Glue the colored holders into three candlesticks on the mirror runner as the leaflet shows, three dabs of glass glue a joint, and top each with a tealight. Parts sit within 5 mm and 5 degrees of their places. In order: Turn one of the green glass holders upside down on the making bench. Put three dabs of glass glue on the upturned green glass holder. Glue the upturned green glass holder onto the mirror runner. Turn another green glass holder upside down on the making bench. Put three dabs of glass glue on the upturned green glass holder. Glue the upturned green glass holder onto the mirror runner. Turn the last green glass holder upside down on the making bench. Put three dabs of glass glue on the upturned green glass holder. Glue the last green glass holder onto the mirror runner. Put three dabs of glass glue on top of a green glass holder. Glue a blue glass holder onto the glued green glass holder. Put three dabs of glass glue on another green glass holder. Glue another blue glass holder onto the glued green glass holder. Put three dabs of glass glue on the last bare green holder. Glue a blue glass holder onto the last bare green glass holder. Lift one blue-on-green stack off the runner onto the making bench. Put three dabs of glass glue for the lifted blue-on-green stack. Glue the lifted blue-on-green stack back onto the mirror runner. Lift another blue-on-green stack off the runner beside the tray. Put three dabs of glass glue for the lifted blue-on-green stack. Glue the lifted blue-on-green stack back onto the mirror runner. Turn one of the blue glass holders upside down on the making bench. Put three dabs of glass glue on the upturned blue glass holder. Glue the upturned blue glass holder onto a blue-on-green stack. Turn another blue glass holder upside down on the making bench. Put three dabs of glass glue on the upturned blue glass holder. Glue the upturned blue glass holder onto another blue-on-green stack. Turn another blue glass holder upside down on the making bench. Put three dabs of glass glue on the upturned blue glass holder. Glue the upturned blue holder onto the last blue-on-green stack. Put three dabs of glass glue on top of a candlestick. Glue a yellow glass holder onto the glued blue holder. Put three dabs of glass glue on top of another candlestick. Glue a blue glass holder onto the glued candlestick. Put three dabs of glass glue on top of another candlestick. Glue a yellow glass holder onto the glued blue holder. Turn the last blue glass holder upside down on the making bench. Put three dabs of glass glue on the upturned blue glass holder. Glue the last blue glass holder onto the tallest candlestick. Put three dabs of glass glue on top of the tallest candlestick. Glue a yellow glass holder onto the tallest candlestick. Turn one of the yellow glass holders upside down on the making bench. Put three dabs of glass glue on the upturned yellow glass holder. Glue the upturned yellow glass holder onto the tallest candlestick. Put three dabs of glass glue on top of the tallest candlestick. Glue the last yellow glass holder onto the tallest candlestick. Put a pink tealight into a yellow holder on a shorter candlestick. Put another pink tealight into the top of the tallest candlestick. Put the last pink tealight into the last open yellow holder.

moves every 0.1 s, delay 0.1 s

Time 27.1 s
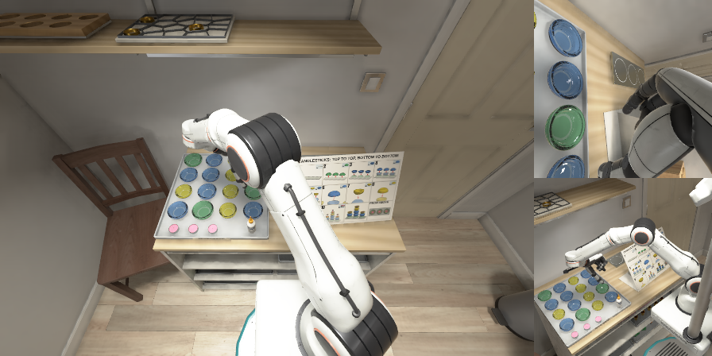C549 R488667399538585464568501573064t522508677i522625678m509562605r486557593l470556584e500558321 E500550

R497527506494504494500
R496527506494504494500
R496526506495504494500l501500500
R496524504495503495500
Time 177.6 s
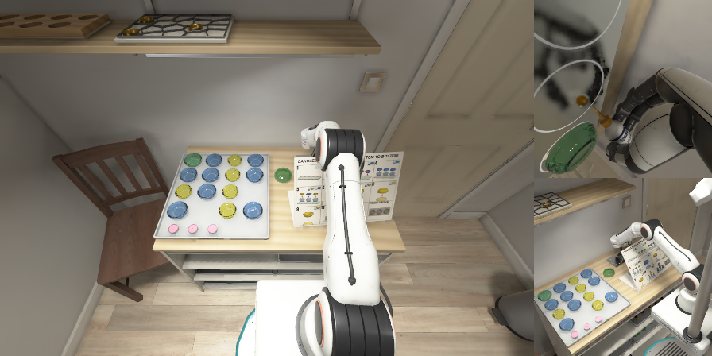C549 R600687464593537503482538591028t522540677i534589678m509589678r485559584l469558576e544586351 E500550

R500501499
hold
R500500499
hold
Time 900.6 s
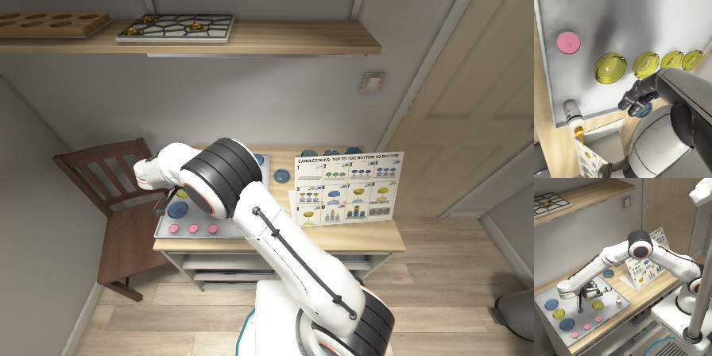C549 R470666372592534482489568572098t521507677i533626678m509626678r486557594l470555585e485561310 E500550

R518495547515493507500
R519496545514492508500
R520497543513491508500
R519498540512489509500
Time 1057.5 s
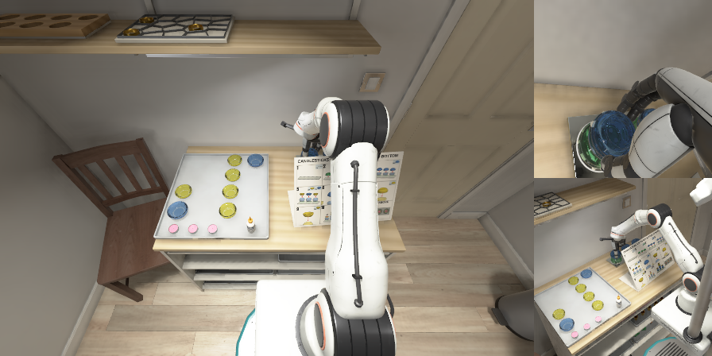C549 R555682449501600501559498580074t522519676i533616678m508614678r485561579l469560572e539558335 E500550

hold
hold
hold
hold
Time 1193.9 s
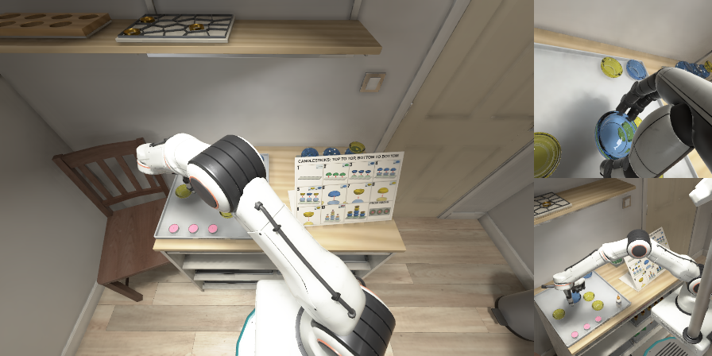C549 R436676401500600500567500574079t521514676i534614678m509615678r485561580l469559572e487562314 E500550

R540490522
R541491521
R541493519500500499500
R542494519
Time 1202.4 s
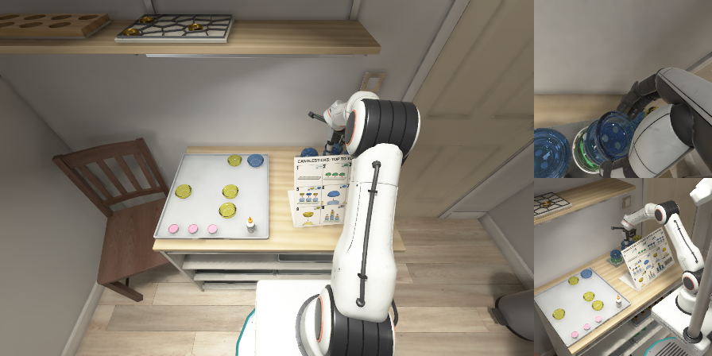C549 R582673450501600500564500577084t522511677i534617678m509617678r486560582l469558574e550557333 E500550

Rt500496500i500503500m500503500
Rt500494500i500509500m500509500r500498504l500499502
Rt500496500r500498507l500500505
Rt500499500r500499506l500499505
Rr500501505l500500504
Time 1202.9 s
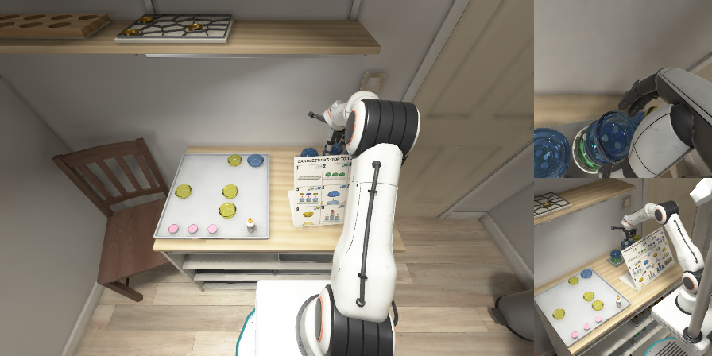C549 R583673450501600500564500577098t521506677i534625678m509625678r486558588l469558578e550557333 E500550

Rr500500503
Rr500500503l500500502
Rl500500502
Rr500499502
Rl501499501
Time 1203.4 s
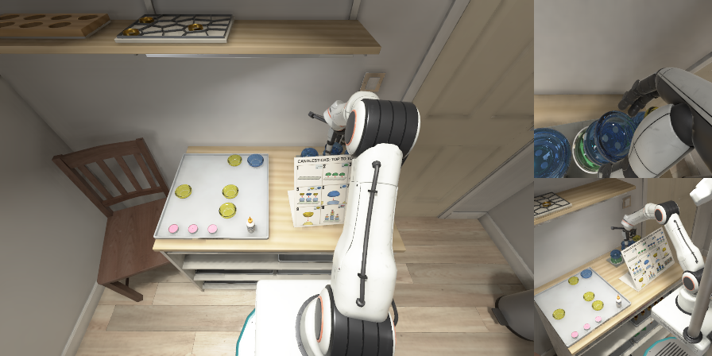C549 R583673450501600500564500577098t521507677i534626678m509626678r486558593l469557582e550557333 E500550

Rl501499501
hold
Rl501499501
R500498499
R500494499l500499501
R500489499
R499485499
R500483499
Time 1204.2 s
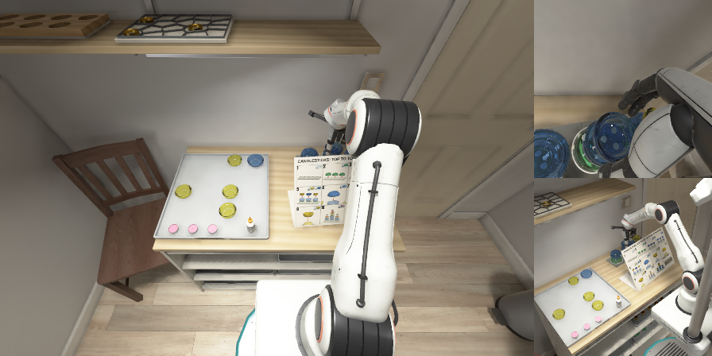C549 R583671450501600500564500577098t521507677i534626678m509626678r486557594l470555584e550556332 E500550

R500484499
R500487499
R500490500
R500493499501500500500
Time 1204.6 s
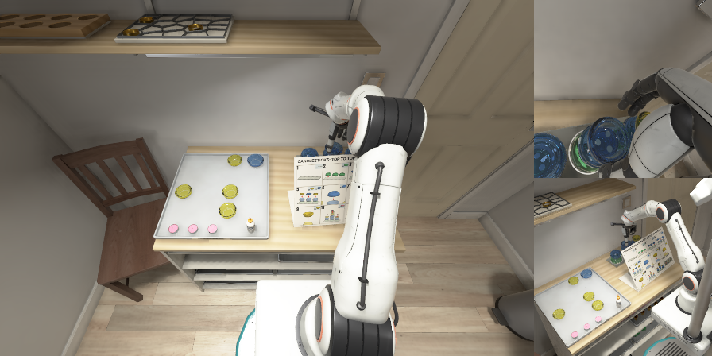C549 R582665450501600500564499576098t521507677i534626678m509626678r486557594l469555584e550554330 E500550

hold
hold
hold
hold
hold
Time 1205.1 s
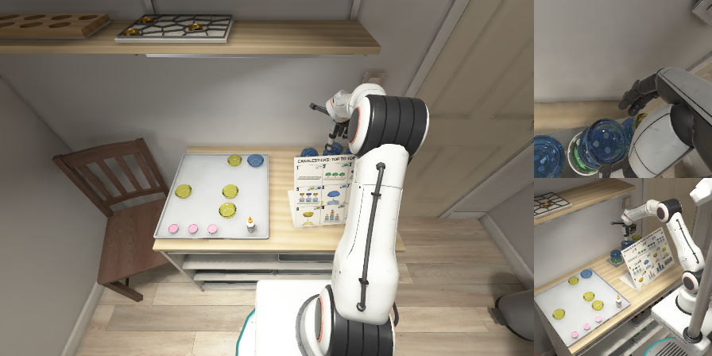C549 R582663450501600501564499576098t521507677i534626678m509626678r486557594l469555584e550553329 E500550

R498497499
R495496498500499499500
R491496498499496498500
R488497499498494497500
R486498500497490495500
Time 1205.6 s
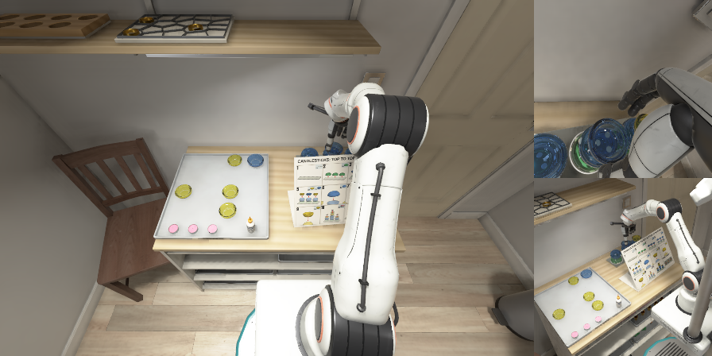C549 R580662450502600500562498578098t521507677i534626678m509626678r486557594l469555584e549552329 E500550

R484500501497487493500
R483502503497486492500
R484503504497486493500
R484504503496485493500
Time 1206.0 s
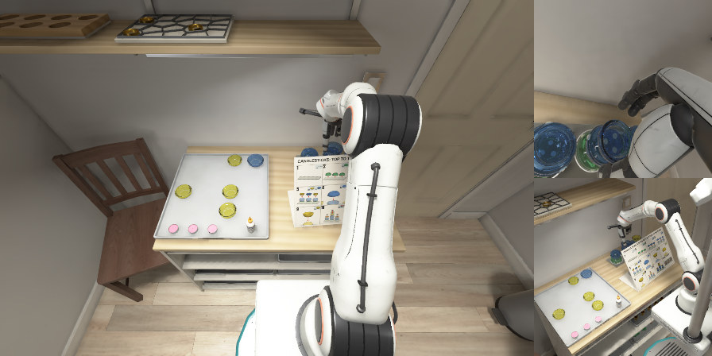C549 R574662450512599497548497588098t521507677i534626678m509626678r486557594l469555584e546552329 E500550

R484504502496485492500
R484504502497485492500
R484503502497485493500
R484503502496485493500
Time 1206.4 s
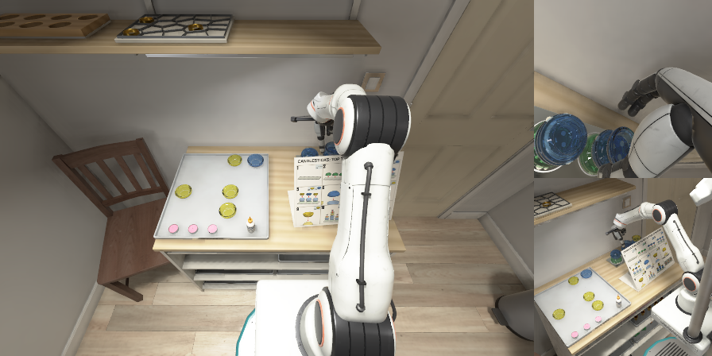C549 R568664452525597495526498597098t521507677i534626678m509626678r486557594l469555584e543553330 E500550

R484503503496485492500
R484504503497485492500
R485504502497485493500
R484504501497485493500
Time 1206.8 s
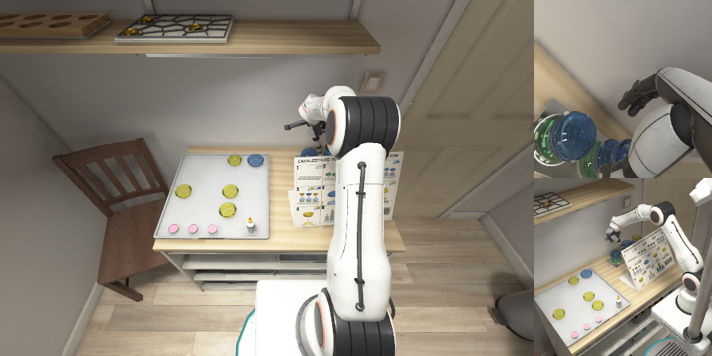C549 R562666454538593497503502600098t521507677i534626678m509626678r486557594l469555584e540554331 E500550

R484503502497486492500
R484502502497486492500
R483501502498485492500
R483500502498485492500
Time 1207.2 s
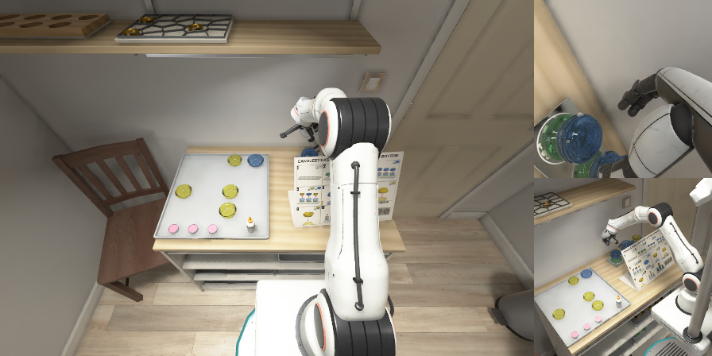C549 R555667455549587502481509598098t521507677i534626678m509626678r486557594l469555584e537556332 E500550

R483501502498485491500
R482501503498486491500
R483501502498486492500
R483501502498485492500
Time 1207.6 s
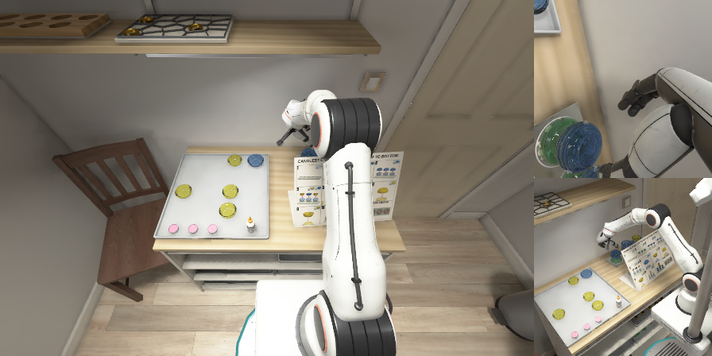C549 R548668457560579512461516591098t521507677i534626678m509626678r486557594l469555584e534556333 E500550

R483502501497485491500
R483502502497485491500
R484501502498486492500
R484500502498486492500
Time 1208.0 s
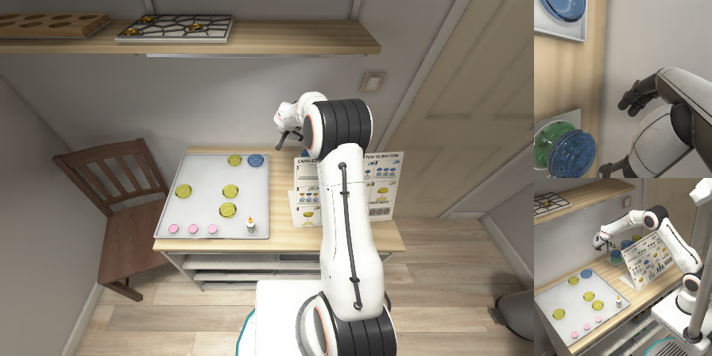C549 R540668459566571523444526579098t521507677i534626678m509626678r486557594l469555584e531557333 E500550

R483500501498485491500
R481501500498485491500
R481501500499486491500
R480500500499486490500
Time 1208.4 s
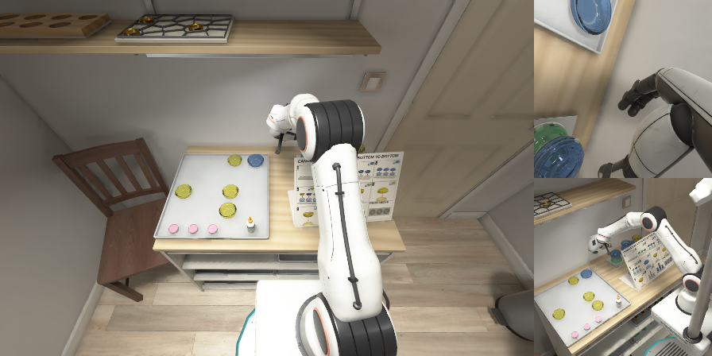C549 R533668461569563536433537564098t521507677i534626678m509626678r486557594l469555584e528558333 E500550

R480499499499486490500
R480499498499486491500
R480499498499486491500
R480499499499486490500
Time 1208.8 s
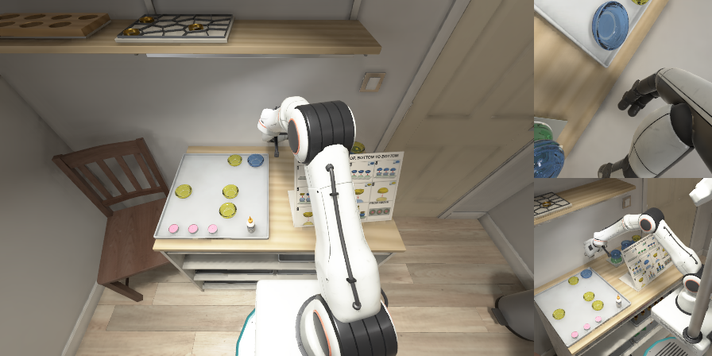C549 R523668462568553550427549548098t521507677i534626678m509626678r486557594l469555584e524558333 E500550

R479500500498486490500
R479500499498486491500
R479499498499486491500
R479498496499486490500
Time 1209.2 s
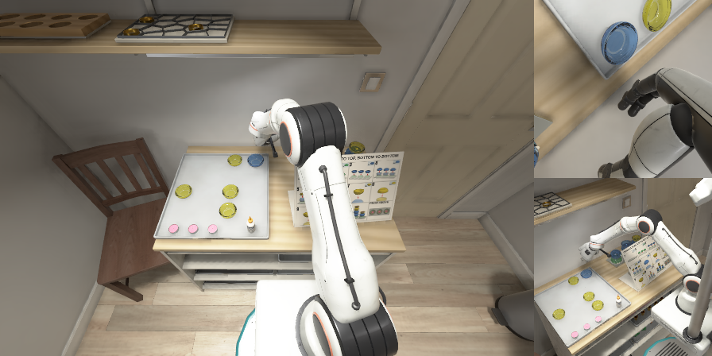C549 R514668463563544563427561530098t521507677i534626678m509626678r486557594l469555584e521559333 E500550

R479497494499487489500
R478497493499487489500
R477496492499487490500
R477496492499487490500
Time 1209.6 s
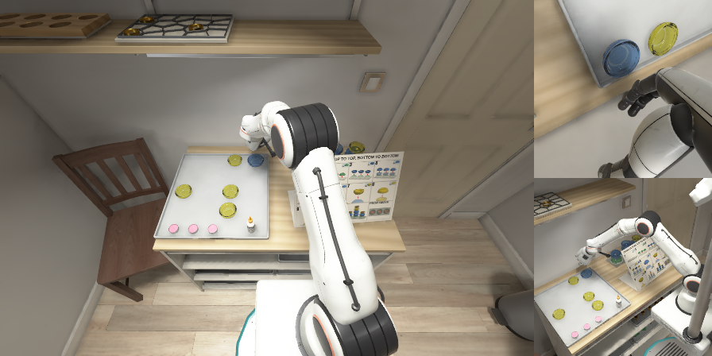C549 R503667462555535575434573515098t521507677i534626678m509626678r486557594l469555584e517559331 E500550

R478496493499487489500
R480497493500489490500
R484497494500491492500
R489497496499493495500
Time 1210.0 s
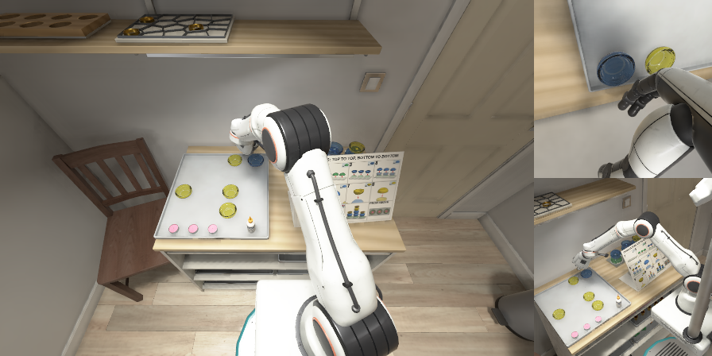C549 R493665460545528585445583502098t521507677i534626678m509626678r486557594l469555584e513558329 E500550

R494497498500496497500
hold
hold
hold
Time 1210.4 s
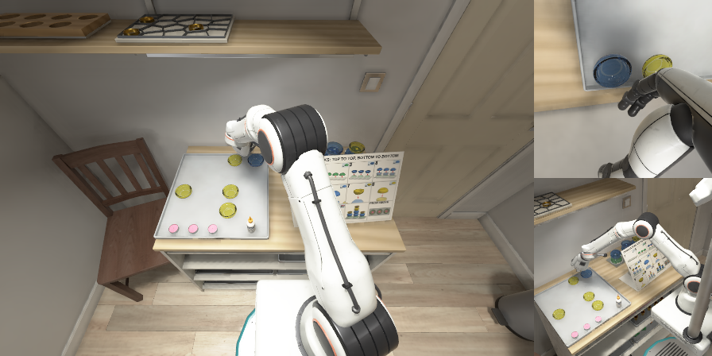C549 R489664459541526588450586498098t521507677i534626678m509626678r486557594l469555584e512558329 E500550

hold
hold
R502499498
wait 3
R498498497499499499500t500505500i500496500m500494500
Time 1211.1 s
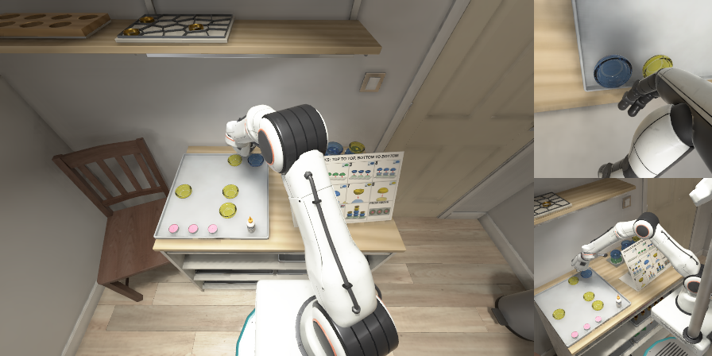C549 R489664459541526588450586498098t521507677i534626678m509626678r486557594l469555584e512558328 E500550

R494496494499497496500t500511500i500491500m500489500
R488494490500495493500t500511500i500490500m500488500
R484493486500493491500t500511500i500489500m500489500
R481491482499492488500t500503500i500496500m500495500
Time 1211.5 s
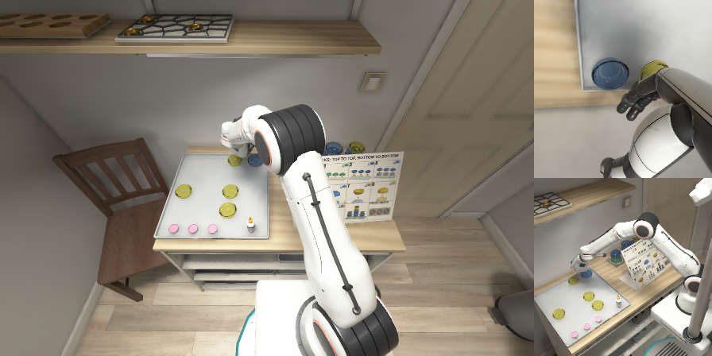C549 R485663456537523590457590495076t522517677i534616678m509614678r486557594l469555584e510557327 E500550

R479489477498491486500t500502500i500495500m500497500
R480486471498493485500t500502500
R484484465499496484500m500498500r500500499l501500499
R491481459499501485500t500501500m500499500r499500500l501500500
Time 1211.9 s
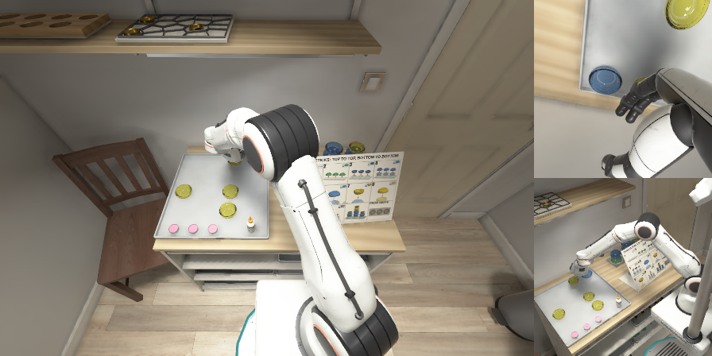C549 R476658446530519593477597488067t522522677i534610678m509610678r486557594l470555584e506554321 E500550

R497478455499505486500t500501500
R505478454499508487500m500501500r500500501l500500501
R511481454500510489500
R515482453501512490500
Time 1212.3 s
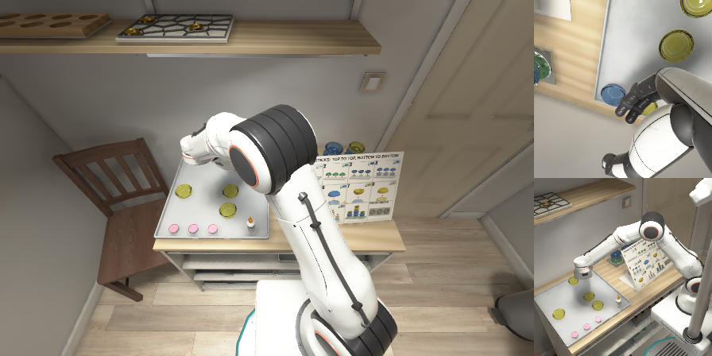C549 R476649426539513591497599487066t522523677i534610678m509610678r486557594l470555584e503548312 E500550

R517483453501514491500
R518485452501514492500
R518488452501514492500
R517489450501514492500
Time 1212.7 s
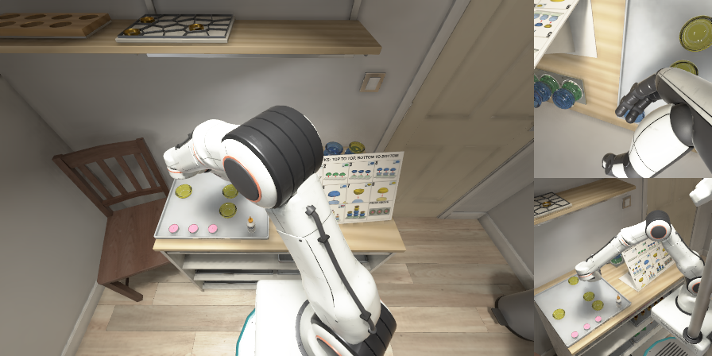C549 R483642406555507583507599487066t522523677i534610678m509610678r486557594l470555585e503544304 E500550

R515489450501513491500
R515491448500511490500
R514495449498509489500
R511499450497507488500
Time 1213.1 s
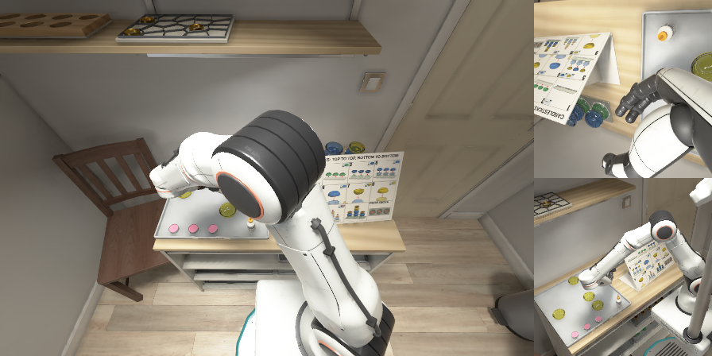C549 R490638384566499575518597485066t522523677i534610678m509610678r486557594l470555585e502541297 E500550

R507503453495504487500
R505507458493501486500
R503509465492499486500
R501512473491497487500
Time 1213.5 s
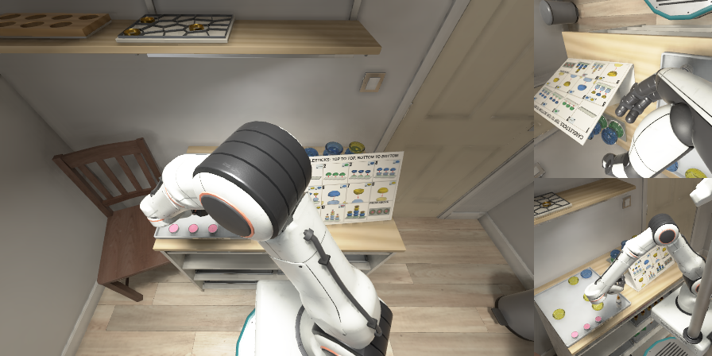C549 R492639365567493574536590476066t522523677i534610678m509610678r486557594l470555585e498542293 E500550

R500514478490495487500
R499514483490494488500
R498515486489493489500
R498515487489492489500
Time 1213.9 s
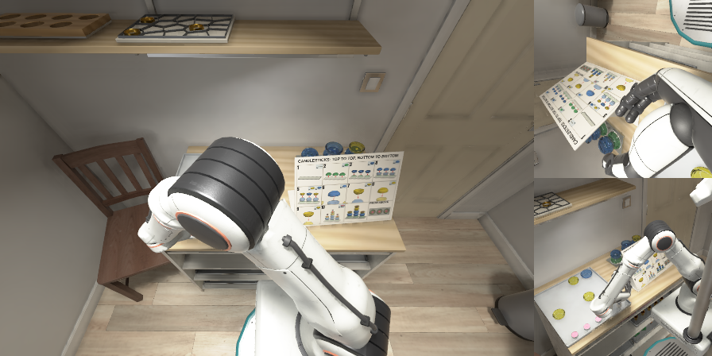C549 R491645356558493581555577467066t522523677i534610678m509610678r486557594l470555585e491546291 E500550

R497516488489492490500
R496516490489492490500
R497517491489492490500
R498518491489492490500
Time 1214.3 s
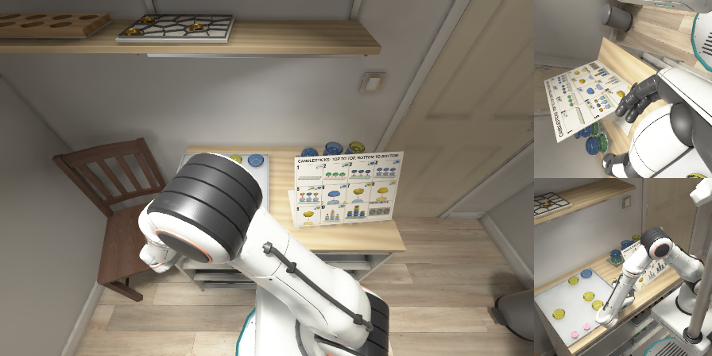C549 R488653352546499589571560464066t522523677i534610678m509610678r486557594l470555585e485550289 E500550

R497518492488492491500
R497518492488492491500
R498518492488491490500
R498518492489491490500
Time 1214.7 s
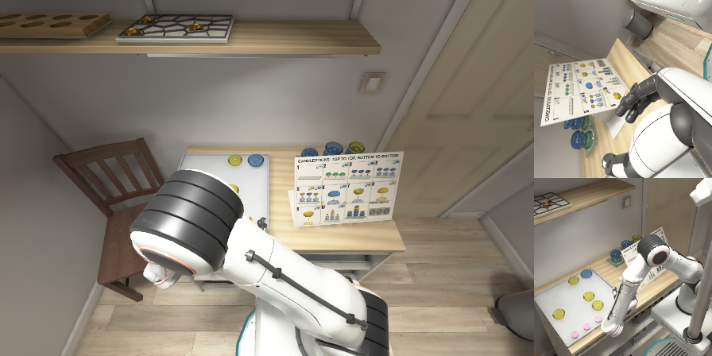C549 R486662348535509593583542465066t522523677i534610678m509610678r486557594l470555585e479554287 E500550

R499519493489492490500
R499520493488492490500
R499520492488492490500
R499519492488492490500
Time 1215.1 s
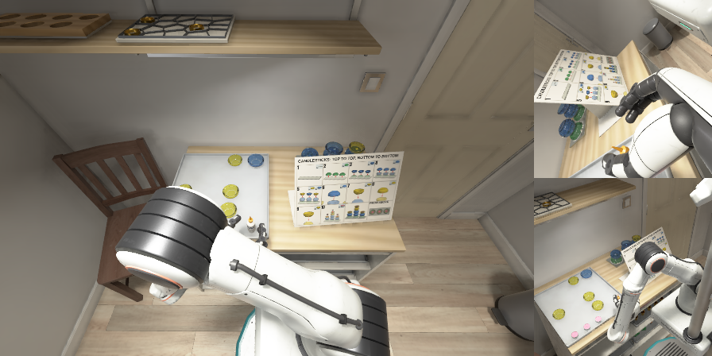C549 R484671345525520595593522470066t522523677i534610678m509610678r486557594l470555585e474559285 E500550

R500519493488492490500
R500517494490493492500
R498514495492494493500
R498510497494496495500
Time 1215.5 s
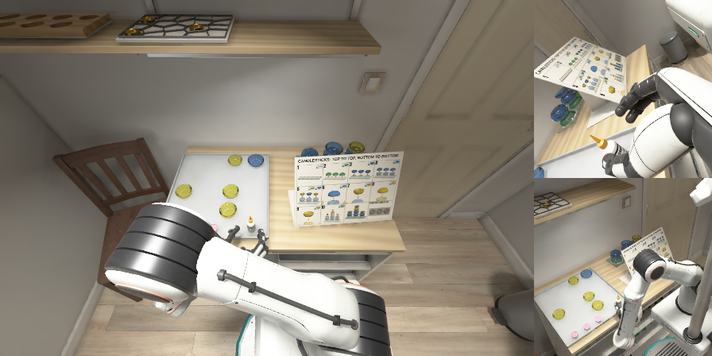C549 R483680342518532593598505479066t522523677i534610678m509610678r486557594l470555585e470564282 E500550

R499506498496497497500
hold
hold
hold
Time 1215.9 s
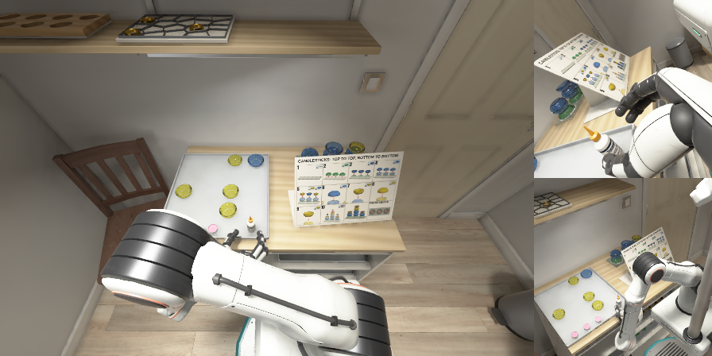C549 R483683341516536592599499483066t522523677i534610678m509610678r486557594l470555585e468566281 E500550

hold
hold
R501500501
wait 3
R501501502
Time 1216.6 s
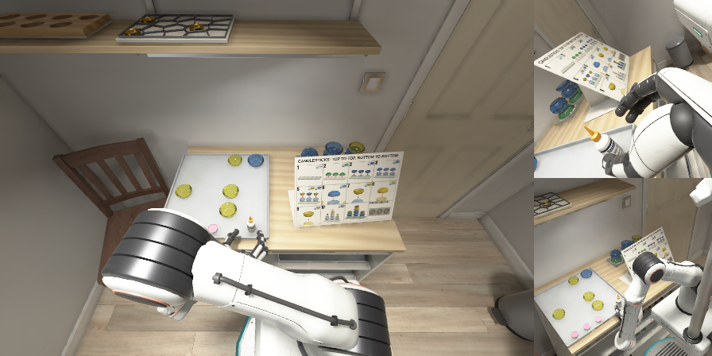C549 R483683341516536592598500483066t522523677i534610678m509610678r486557594l470555585e468566281 E500550

R502503505
R502505508
R503507511
R503509513
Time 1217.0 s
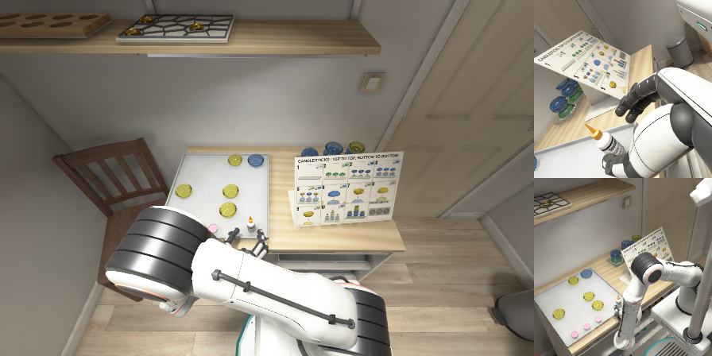C549 R483685344516536592598500483066t522523677i534610678m509610678r486557594l470555585e468567283 E500550

R503509513
R503509512
R503507512
R503506511
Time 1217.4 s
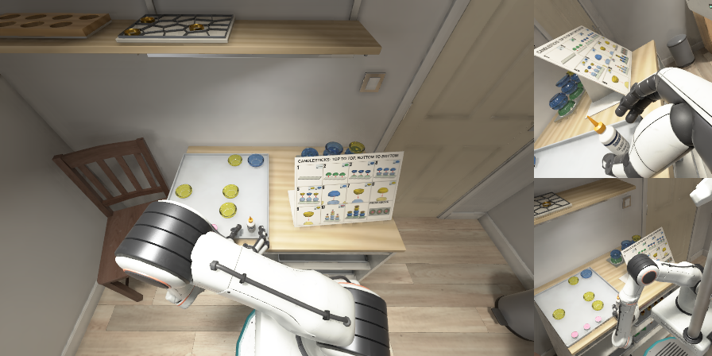C549 R484689350517536592598500483066t522523677i534610678m509610678r486557594l470555585e466571288 E500550

R504505510
R502504508
R502503507
R502502505
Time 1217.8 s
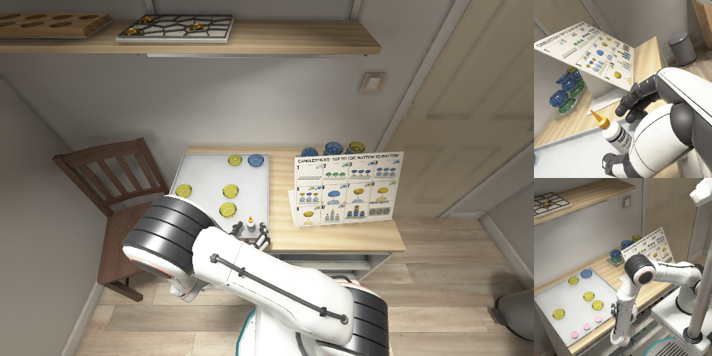C549 R485691354516536592598500483066t522523677i534610678m509610678r486557594l470555585e466573291 E500550

R501501503
hold
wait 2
Rt500505500i500494500m500495500
hold
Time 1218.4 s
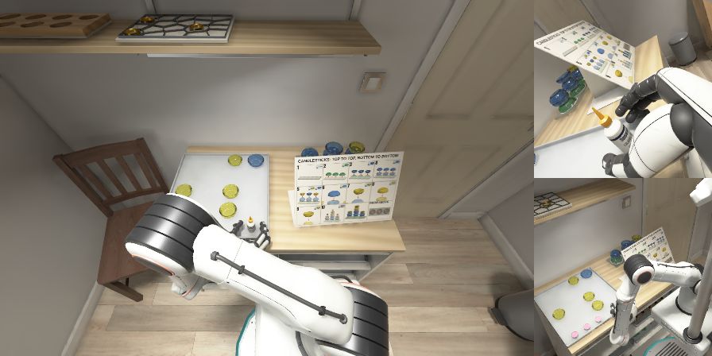C549 R485692355516536592598500483066t522523677i534610678m509610678r486557594l470555585e466573292 E500550

Rt500505500i500494500m500495500
Rt500504500i500494500m500495500
Rt500504500i500494500m500495500
Rt500504500i500493500m500495500
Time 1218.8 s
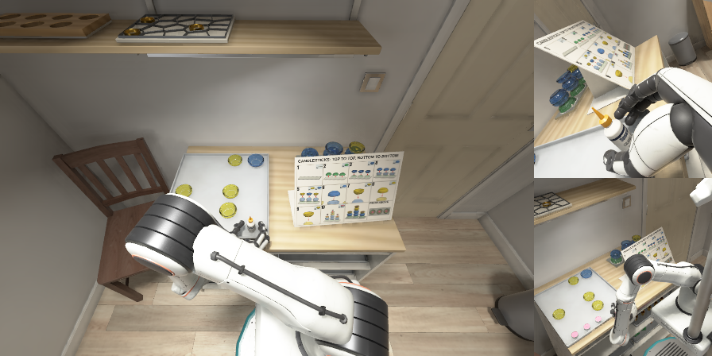C549 R485692355516536592598500483053t522528677i534602678m509604678r486557594l470555585e466573292 E500550

Rt499505500i500493500m500495500
Rt499505500i500493500m500495500
Rt500505500i500493500m500495500
Rt500505500i500493500m500495500
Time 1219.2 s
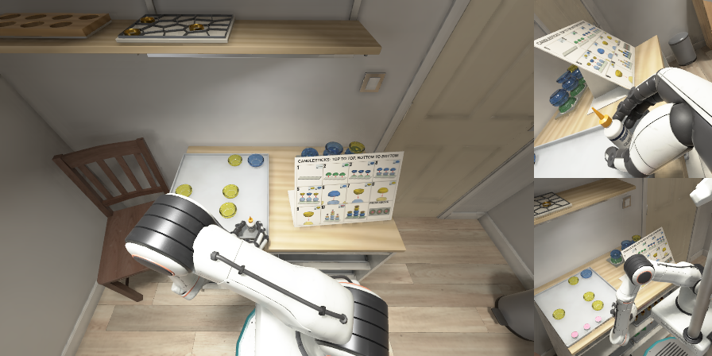C549 R485692355516536592598500483039t521534677i534593679m509597678r486557594l470555585e466573292 E500550

Rt500505500i500493500m500495500
Rt500505500i500493500m500495500
Rt500501500i500498499m500495500
Rm500495500
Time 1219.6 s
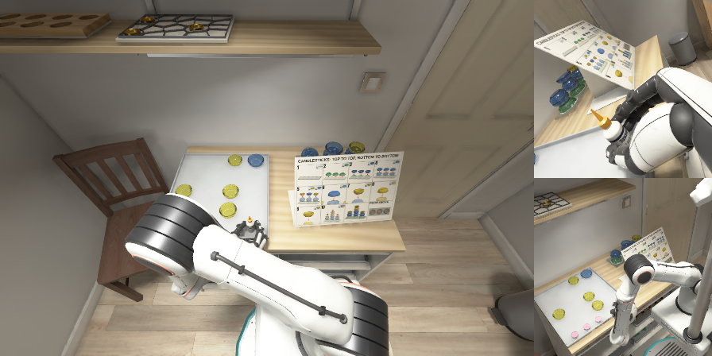C549 R485692355516536592598500483029t521538677i534587679m509590678r486557594l470555585e466573292 E500550

Rt500504499i499496499m500499500
Rt500509498i499493499m500499499r500500498l500500499
Rt500510498r500500496l501500496
Rr500500496
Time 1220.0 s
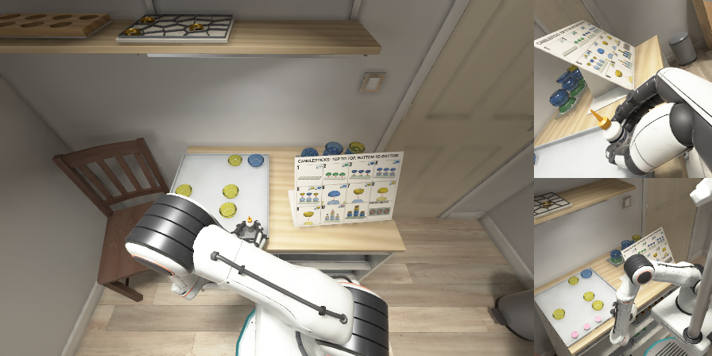C549 R485692355516536592598500483028t521538677i534586679m509588678r486557594l470555584e466573292 E500550

Rm500498499r500500496l501501496
Rr500500496l501501496
hold
Rr500501497l500501497
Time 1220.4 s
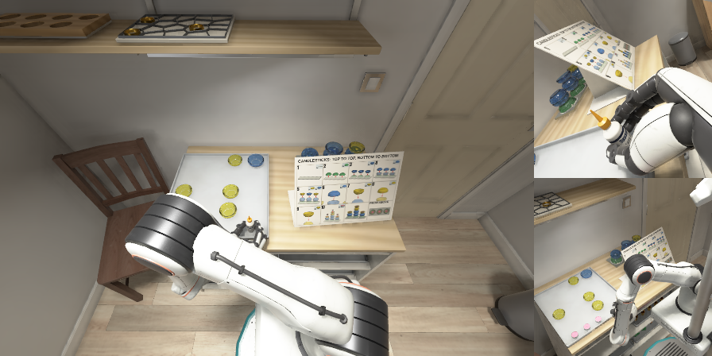C549 R485692355516536592598500483028t521538677i534586679m509588678r486557588l470556579e466573292 E500550

hold
R502498499t501508498r499502498l500501499
R502495499
R501488499
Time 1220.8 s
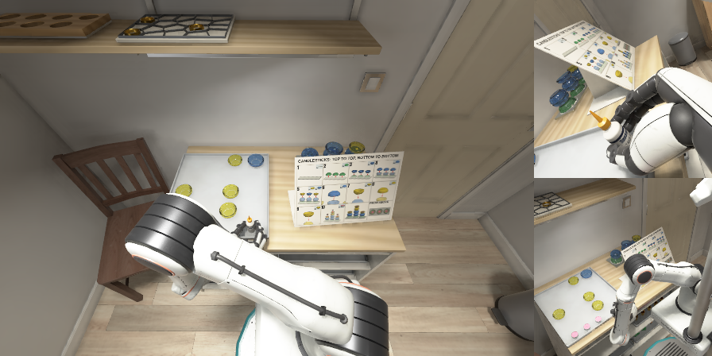C549 R485691355516536592598500483028t520538677i534585679m509589678r486558585l470557576e466573292 E500550

R500480498t502508499
R501474498500501501500
R502473499501501502500
R504476502504502504500
